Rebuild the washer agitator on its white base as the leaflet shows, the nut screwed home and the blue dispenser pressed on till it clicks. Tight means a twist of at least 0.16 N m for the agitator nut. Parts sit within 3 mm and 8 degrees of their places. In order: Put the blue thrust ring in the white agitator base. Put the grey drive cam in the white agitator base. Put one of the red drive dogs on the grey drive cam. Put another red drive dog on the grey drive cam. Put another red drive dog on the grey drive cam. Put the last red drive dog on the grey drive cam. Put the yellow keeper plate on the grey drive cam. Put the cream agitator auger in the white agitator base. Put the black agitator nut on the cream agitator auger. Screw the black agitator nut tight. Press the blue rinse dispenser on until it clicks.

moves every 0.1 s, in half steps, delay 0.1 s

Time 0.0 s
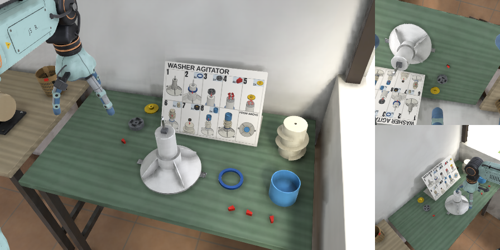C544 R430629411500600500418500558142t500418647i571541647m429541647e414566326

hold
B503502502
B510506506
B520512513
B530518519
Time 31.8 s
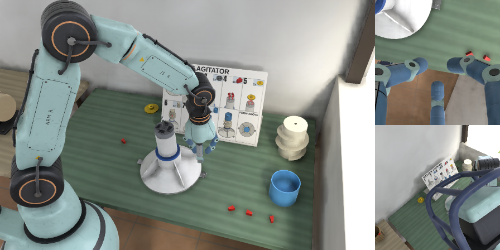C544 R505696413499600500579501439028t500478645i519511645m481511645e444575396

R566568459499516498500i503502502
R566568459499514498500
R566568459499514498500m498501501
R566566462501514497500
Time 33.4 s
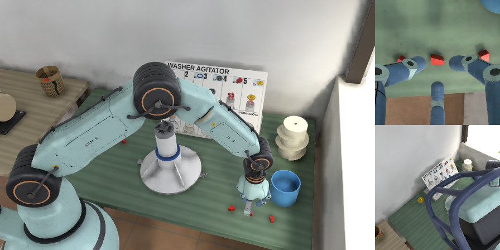C544 R540734390499600500560500420034t500475646i522513647m478512646e480609388

R492534482
R493528488500498500500
R497524495
R499520498
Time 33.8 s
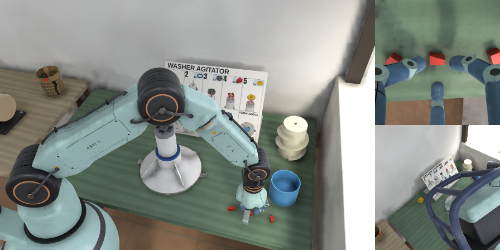C544 R539740388499600500561500421034t500475646i522513647m478512646e482612387

R500512500
hold
hold
hold
Rt500508500i493496500m490506501
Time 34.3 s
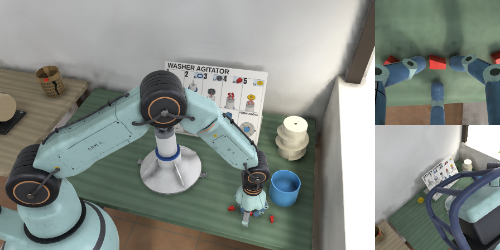C544 R539742388499600500561500421034t500475646i522513647m478512646e482613387

Rm487508503
Rm487508502
Rm487507501
Rt500503500i496497499m489506500
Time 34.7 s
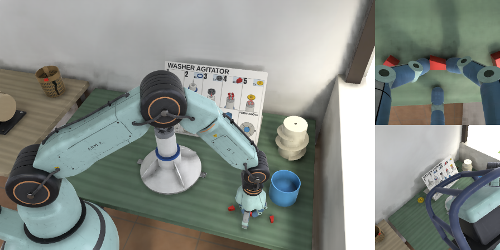C544 R539742388499600500561500421037t500481647i517510648m465521649e482613387

Rt500504499i495495497m489506499
Rt500505499i493494496m490506498
Rt500506498i493492495m490506498
Ri493491495
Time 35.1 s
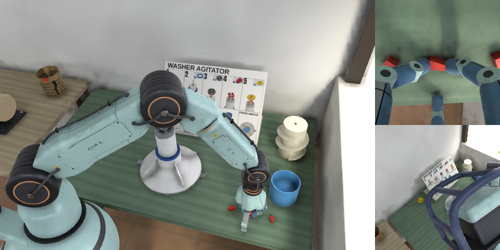C544 R539742388499600500561500421045t500482647i515510647m452528647e482613387

Rt500507497i493490495
hold
hold
R497476502
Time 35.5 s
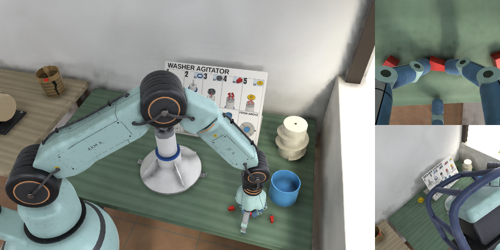C544 R539742388499600500561500421047t500482647i515510646m448530647e482613387

R489450509499498498500
R470430524497498499500
R454422541496498500500
R447420547493496500500
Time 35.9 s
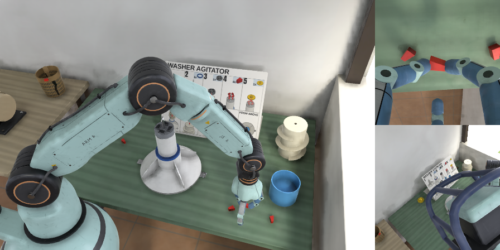C544 R533728393500600498562498422047t500482647i515510646m448530647e474601391

R445418548491496501500
R445420548492498502500
R443422549492498502500
R442426552493496500500
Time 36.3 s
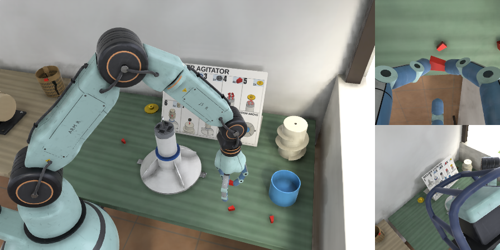C544 R521710403501600492564493424047t500482647i515510646m448530647e459587396

R443428557493496500500
R442428559492496502500
R443430561494498501500
R441434562494498501500
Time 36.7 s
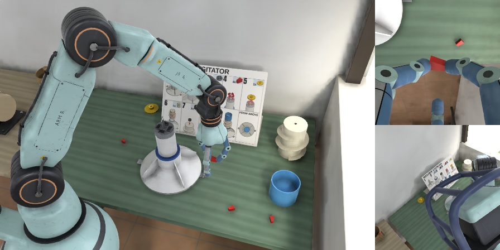C544 R508694416502599487566489426047t500482647i515510646m448530647e444577400

R439434563494496501500
R440436565494498501500
R441438566496498500500
R441440566496498500500
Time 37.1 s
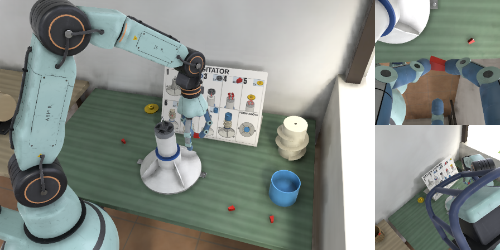C544 R495680430503598482568485428047t500482647i515510646m448530647e432572401

R436440565494498501500
R432446563494496501500
R430458559494496501500
R434490541494498501500
